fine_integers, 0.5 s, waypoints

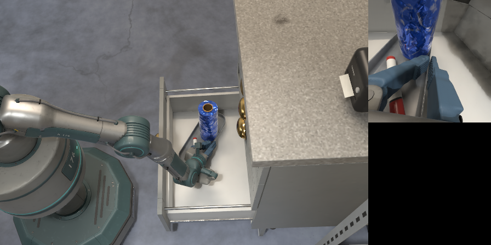R 629 192 253, 44 75 -50, 86 -51 -2, 3. Camera 618 -502 1721, -6 48 -87, 100 -2 -8
62903,19164,25257,-20562,-11528,-11708,253

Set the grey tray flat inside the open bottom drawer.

62667,18789,22942,-20765,-11600,-11405,0
